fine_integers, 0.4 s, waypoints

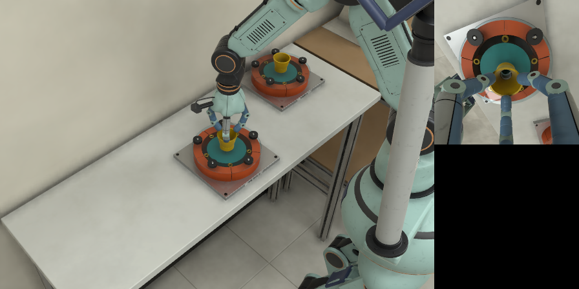R 401 136 951, 0 0 -100, 54 -84 0, 37, tips 0 -27 147, 23 13 146, -23 12 146. Base. Camera -186 945 1932, 42 -55 -72, -79 -61 1
40129,13633,95084,30120,8855,26,3727,0,-2714,14676,2313,1262,14578,-2331,1244,14578,0,0,0

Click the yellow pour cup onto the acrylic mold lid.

40089,13660,95343,30150,8872,-21,4175,0,-2737,14683,2530,1575,14785,-2509,1655,14789,-2,22,0
